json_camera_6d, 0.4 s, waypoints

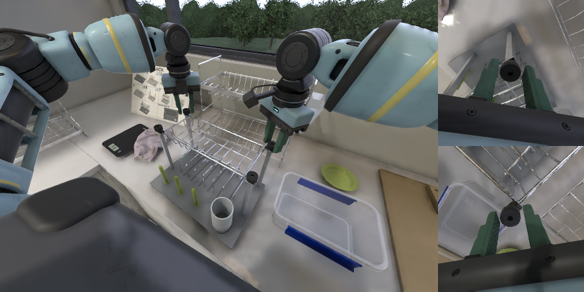R 146 -7 396, 0 73 68, -37 -63 68, 33. L -119 -132 532, 0 73 69, 98 -15 15, 33. Base. Head 26 43. Camera 1354, 0 -73 -68
{"right": {"position": [0.146, -0.007, 0.396], "rotation": [-0.927, 0.256, -0.273, -0.374, -0.634, 0.676], "gripper": 0.033}, "left": {"position": [-0.119, -0.132, 0.532], "rotation": [-0.210, -0.672, 0.710, 0.978, -0.146, 0.151], "gripper": 0.033}, "base": [0.000, 0.000, 0.000], "head": [0.462, 0.751]}

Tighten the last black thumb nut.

{"right": {"position": [0.146, -0.006, 0.397], "rotation": [-0.233, 0.663, -0.711, -0.973, -0.159, 0.170], "gripper": 0.033}, "left": {"position": [-0.120, -0.132, 0.533], "rotation": [-0.921, -0.265, 0.285, 0.389, -0.629, 0.673], "gripper": 0.033}, "base": [0.000, 0.000, 0.000], "head": [0.463, 0.752]}
